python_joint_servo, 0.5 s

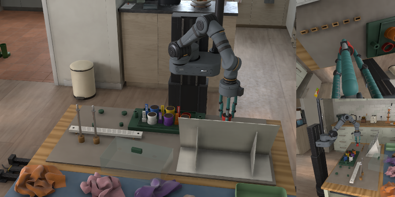R joints 11 -57 39 99 -13 49 2, 490 249 106, 1 0 -100, 51 -86 0, 49. Torso joints 830. Base. Camera 2207 186 1141, -86 -17 -48, -19 98 -2
arm.servo_j([0.197, -0.989, 0.674, 1.725, -0.226, 0.856, 0.037])
arm.gripper.move(0.049)
torso.move(0.830)
base.move(0.000, 0.000, 0.000)

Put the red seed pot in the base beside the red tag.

arm.servo_j([0.440, -1.131, 0.452, 2.065, -0.183, 0.725, -0.031])
arm.gripper.move(0.046)
